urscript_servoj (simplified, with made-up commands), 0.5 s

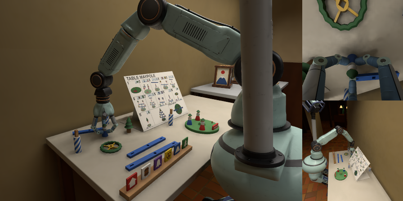R joints -18 47 86 -6 37 -8, 511 175 21, 1 -1 -100, 87 50 0, 15, tips 0 -17 133, 13 8 133, -13 8 132. Torso joints 224. Base. Camera -171 611 393, 65 -72 -26, -74 -67 2
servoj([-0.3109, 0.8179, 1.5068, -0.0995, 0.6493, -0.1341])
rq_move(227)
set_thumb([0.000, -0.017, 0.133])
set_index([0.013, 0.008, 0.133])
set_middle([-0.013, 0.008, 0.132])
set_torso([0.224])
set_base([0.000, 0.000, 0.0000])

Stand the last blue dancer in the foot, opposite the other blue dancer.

servoj([-0.2777, 0.6328, 1.6314, -0.0787, 0.7086, -0.1861])
rq_move(254)
set_thumb([0.000, -0.012, 0.130])
set_index([0.006, 0.004, 0.129])
set_middle([-0.008, 0.005, 0.129])
